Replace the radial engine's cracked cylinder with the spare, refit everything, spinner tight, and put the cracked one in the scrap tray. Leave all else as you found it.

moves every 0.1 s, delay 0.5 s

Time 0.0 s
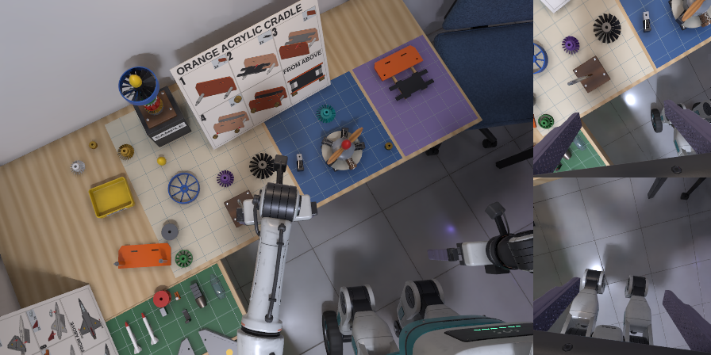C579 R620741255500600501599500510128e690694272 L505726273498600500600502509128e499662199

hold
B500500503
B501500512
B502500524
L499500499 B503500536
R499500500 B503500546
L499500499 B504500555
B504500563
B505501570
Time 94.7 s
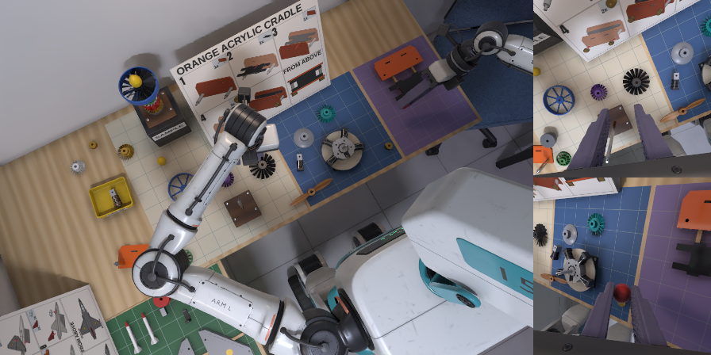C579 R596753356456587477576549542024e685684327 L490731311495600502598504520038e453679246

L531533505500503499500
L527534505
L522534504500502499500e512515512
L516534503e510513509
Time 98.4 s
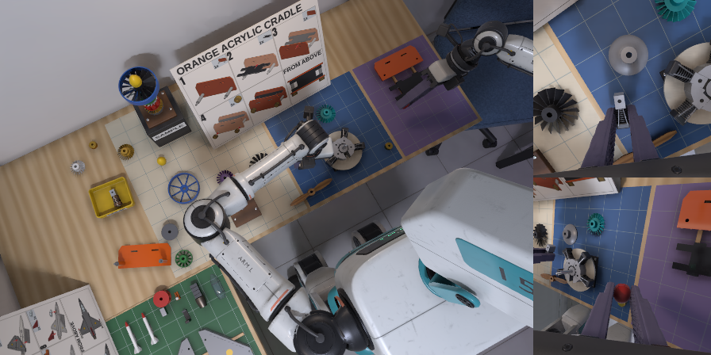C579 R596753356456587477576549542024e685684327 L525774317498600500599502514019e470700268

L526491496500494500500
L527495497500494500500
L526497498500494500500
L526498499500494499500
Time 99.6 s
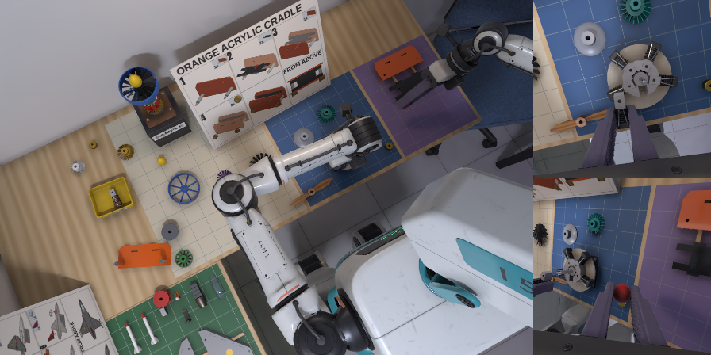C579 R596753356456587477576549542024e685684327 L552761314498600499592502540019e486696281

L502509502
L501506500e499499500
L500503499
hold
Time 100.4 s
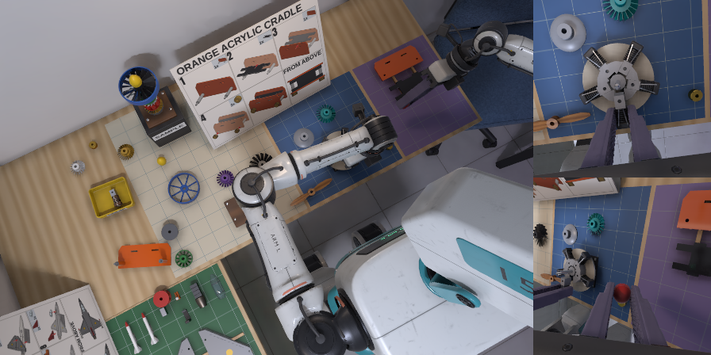C579 R596753356456587477576549542024e685684327 L561767317498600500588502547019e494699285

L501502500
L501502500
hold
hold
hold
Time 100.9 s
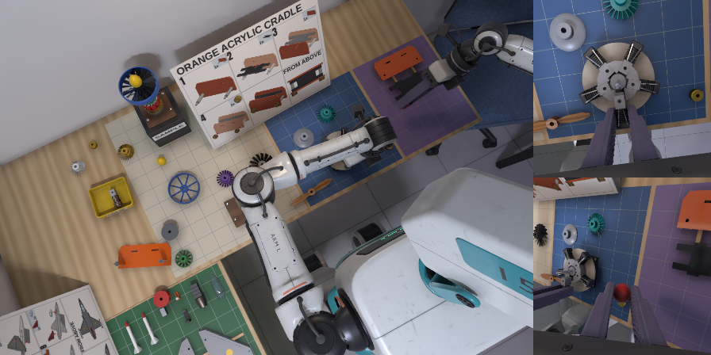C579 R596753356456587477576549542024e685684327 L561768317498600500588502547019e494699285

L499500500
hold
L499501501
hold
L500502500
L500502500
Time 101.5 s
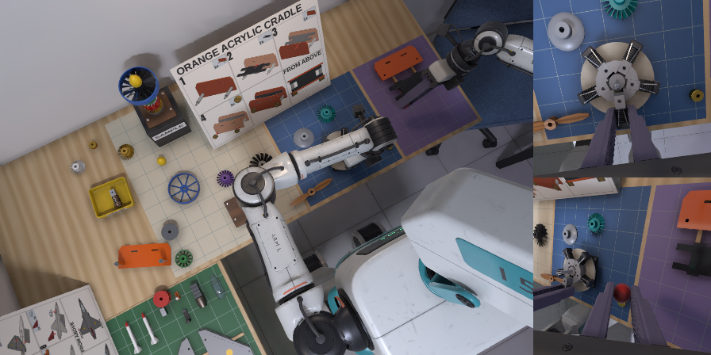C579 R596753356456587477576549542024e685684327 L562768317498600500588502547019e495699285

L500502500
hold
hold
hold
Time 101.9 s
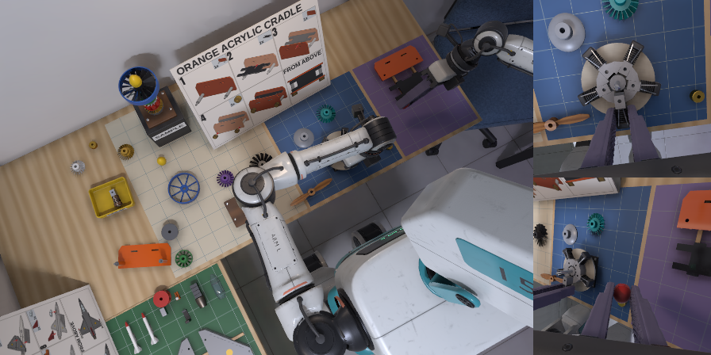C579 R596753356456587477576549542024e685684327 L561769317498600500588502547019e494699285

hold
L500502500
L500503500
L500503500
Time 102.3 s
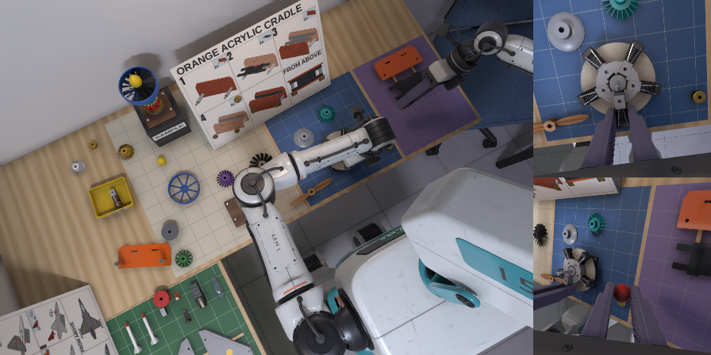C579 R596753356456587477576549542024e685684327 L561769317498600500588502547019e495700285

L500502500
L501503500
L501503500
L500502500
L500501500
hold
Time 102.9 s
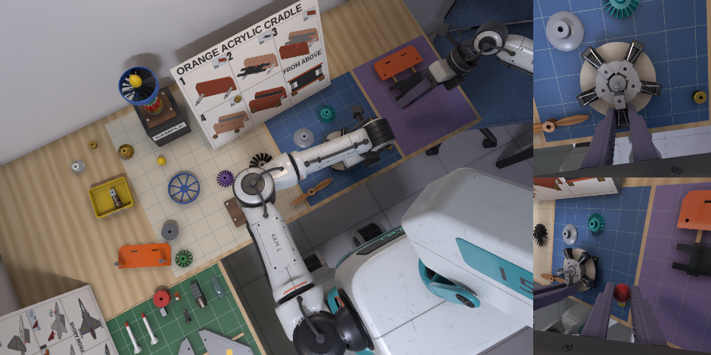C579 R596753356456587477576549542024e685684327 L561770317498600500588502547019e495700285

hold
L500501500
L500502500
L500503500
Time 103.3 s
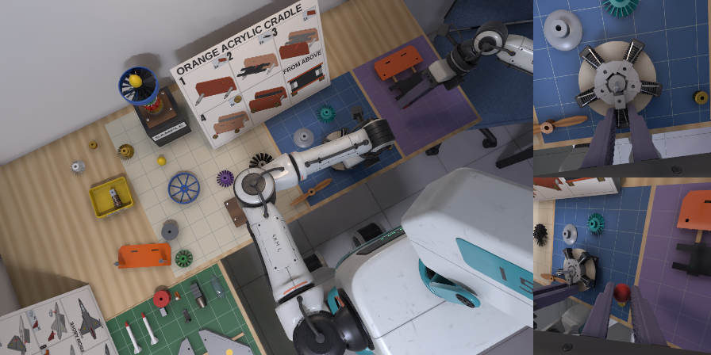C579 R596753356456587477576549542024e685684327 L561772317498600500588502547019e495701285

L501503500
L500504500
L500504500
L500503500
L500502500
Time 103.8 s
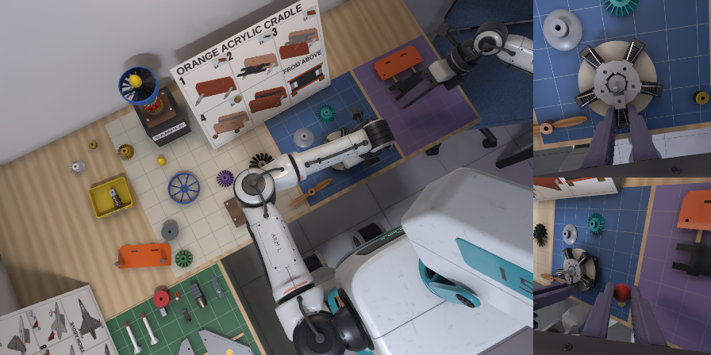C579 R596753356456587477576549542024e685684327 L561772317498600500588502547019e495701285

hold
L500503500
hold
hold
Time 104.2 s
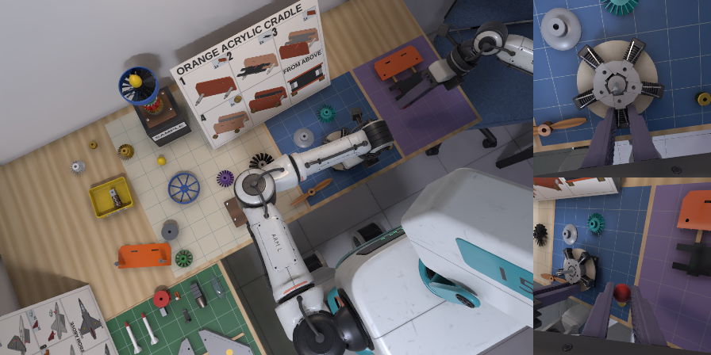C579 R596753356456587477576549542024e685684327 L561774317498600500588502547019e495702284

hold
L500504500
L500505500
L500506500
hold
hold
L500505500
L500503500
L500502501
L500500501
L500499500
hold
L500499500
L500499500
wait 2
L500499500
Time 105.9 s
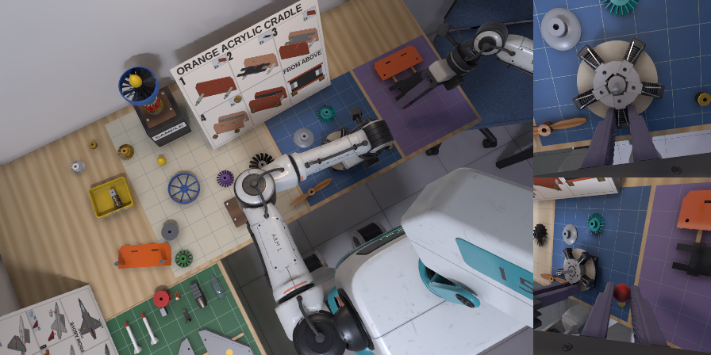C579 R596753356456587477576549542024e685684327 L561773317498600500588502547019e495702284

L500497500
L500494499
L500493499
L500493500
L500494500
hold
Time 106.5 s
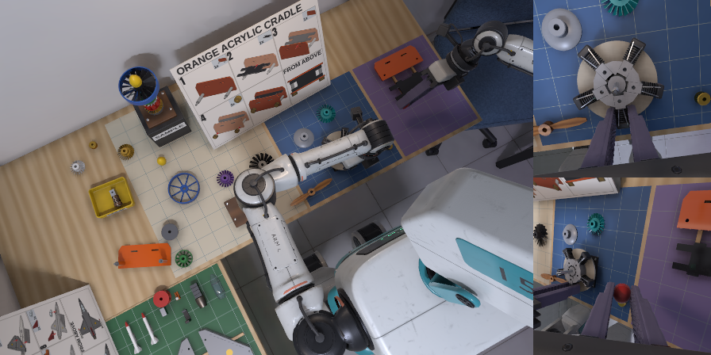C579 R596753356456587477576549542024e685684327 L561773317498600500588502547019e495702284

hold
L500501500
L500503500
L500504500
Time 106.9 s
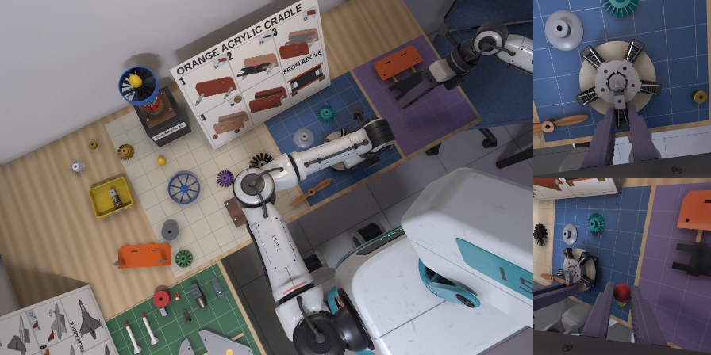C579 R596753356456587477576549542024e685684327 L561770317498600500588502547019e495700285

L500505500
L500505500
L500505500
L500504500
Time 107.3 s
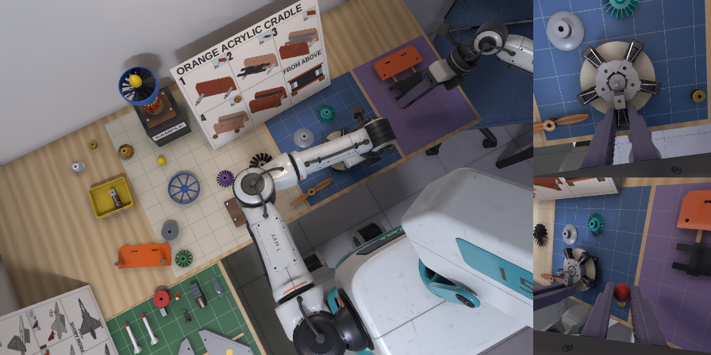C579 R596753356456587477576549542024e685684327 L561770317498600500588502547019e495700285

L500503500
L500502500
hold
hold
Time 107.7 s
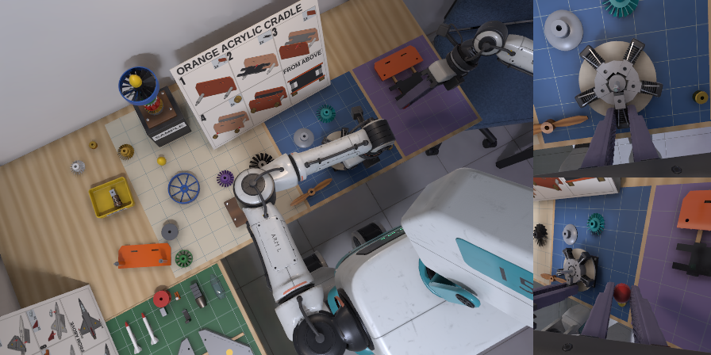C579 R596753356456587477576549542024e685684327 L561772317498600500588502547019e495701285

hold
L500501500
L500502500
L500503500
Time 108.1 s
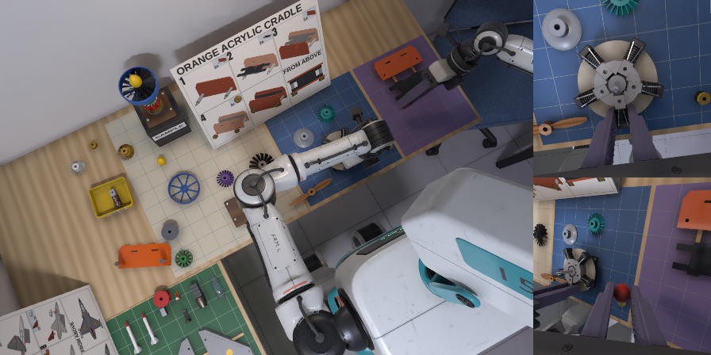C579 R596753356456587477576549542024e685684327 L561773317498600500588502547019e495702284

L500503500
L500504500
L500505500
L500506500
L500507500
hold
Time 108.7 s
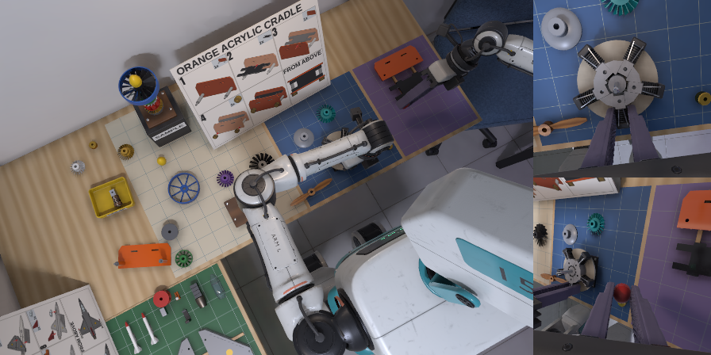C579 R596753356456587477576549542024e685684327 L561774317498600500588502547019e495702284

hold
L500504500
L500502500
L500501500
hold
hold
L500501500500500500519
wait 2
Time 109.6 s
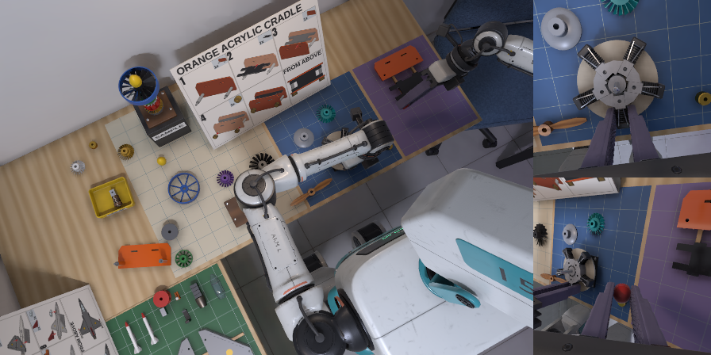C579 R596753356456587477576549542024e685684327 L561774317498600499588502547019e495702284

hold
hold
hold
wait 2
L500497500
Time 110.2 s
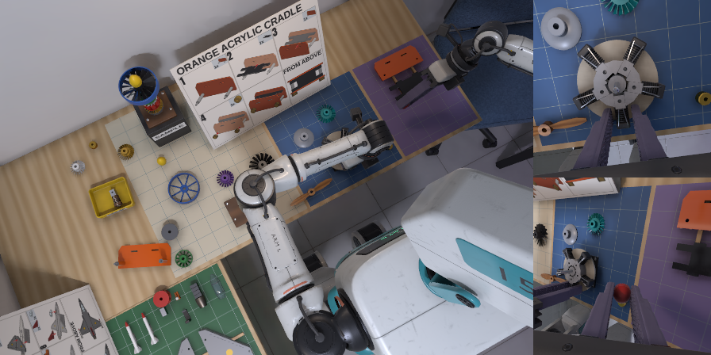C579 R596753356456587477576549542024e685684327 L561774317498600499588502547038e495702284

L500493500
L499487500
L499482500
L500479500e499486503
L500477501
L500477500
L499479500499501500500
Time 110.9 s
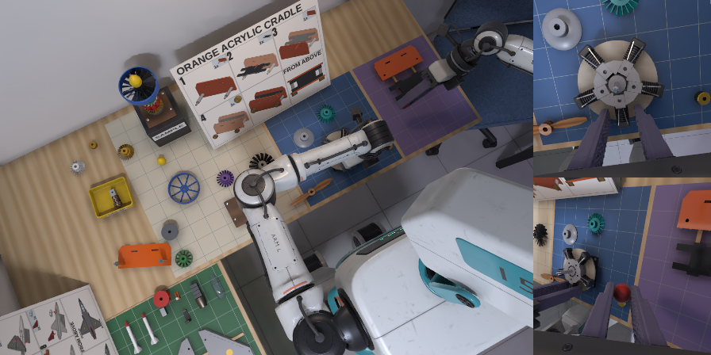C579 R596753356456587477576549542024e685684327 L561772317498600500588502547038e495702284

L495482503500502500500
L490486505500504500500
L485492509500506500500
L481497512500508500500
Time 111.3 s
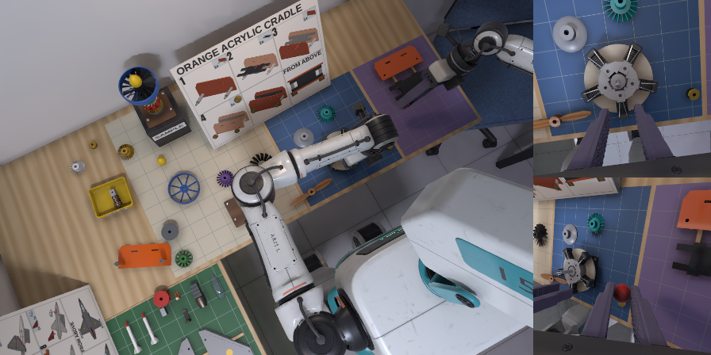C579 R596753356456587477576549542024e685684327 L561763317498600500588502547038e494697285

L480500514500508500500
L478500516500508500500
L476500517500509500500
L474500518500509500500
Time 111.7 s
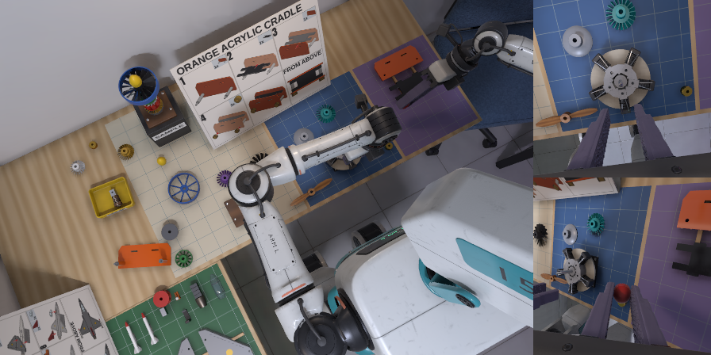C579 R596753356456587477576549542024e685684327 L559755318498600500590502544038e493693285

L473500518500508501500
L474501518500508501500
L476506517500508500500
L478511515501508500500
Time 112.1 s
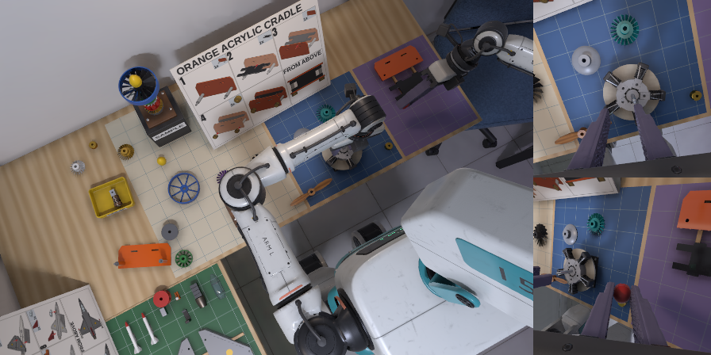C579 R596753356456587477576549542024e685684327 L550755324498600500594502533038e488692283

L480516513501508500500e496503497
L484520511500507500500e498503498
L489523508500505501500e501508499
L494525505501503501500
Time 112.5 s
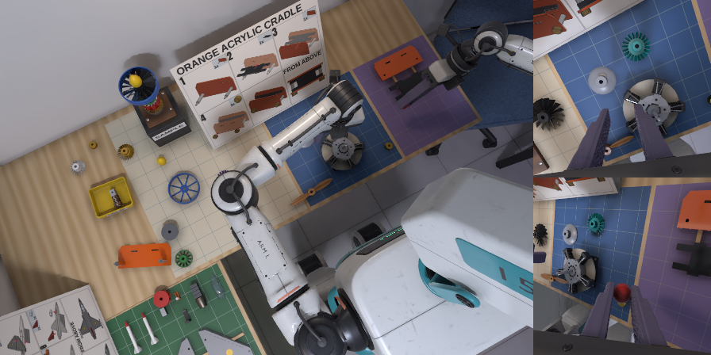C579 R596753356456587477576549542024e685684327 L538755332498600499598502520038e485691281

L497525502501502500500
L499524500
L499522499
L500519499
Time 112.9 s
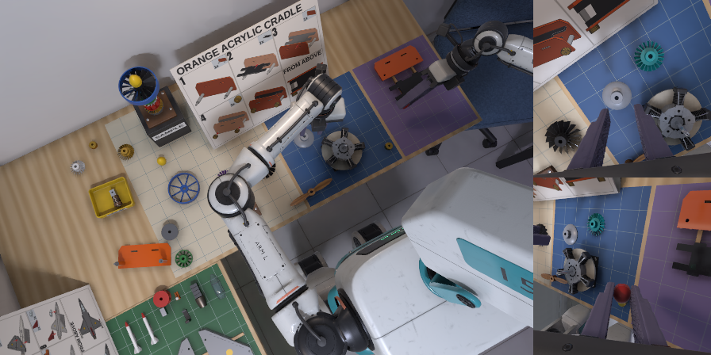C579 R596753356456587477576549542024e685684327 L530761338498600500600502508038e483692280

L500514500
L501508500
L500504500
hold
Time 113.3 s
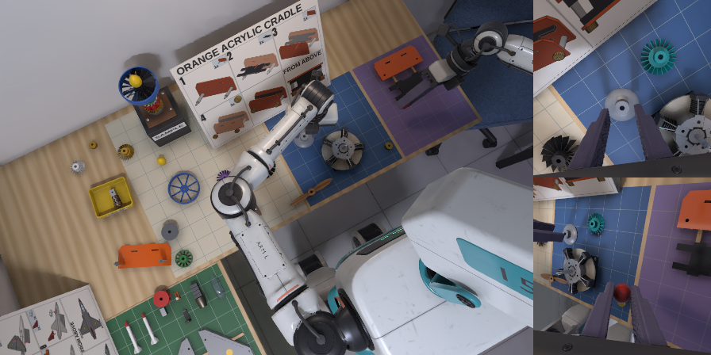C579 R596753356456587477576549542024e685684327 L528772339498600500600502505038e484698280

L500500500
hold
hold
hold
